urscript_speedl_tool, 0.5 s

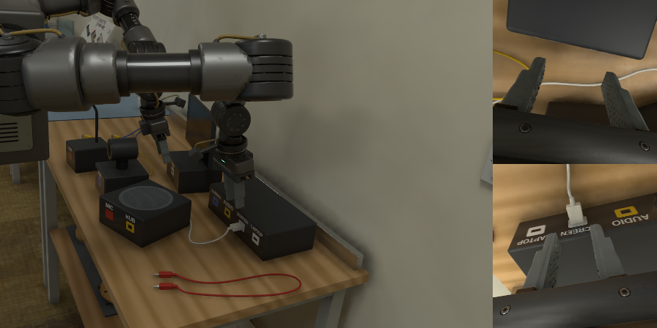R 34 516 1038, 15 98 9, -52 0 85, 33. L -175 539 1322, 25 96 10, 36 0 -93, 60. Base. Camera 635, 4 38 92, 99 -12 0

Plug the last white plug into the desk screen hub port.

speedl(in_tool([0.000, 0.000, 0.000, 0.00, 0.00, 0.00]), a=5) # right
rq_move(179) # right
speedl(in_tool([-0.004, -0.001, 0.044, 0.00, 0.00, 0.00]), a=5) # left
rq_move(115) # left
set_base([0.000, 0.000, 0.000])
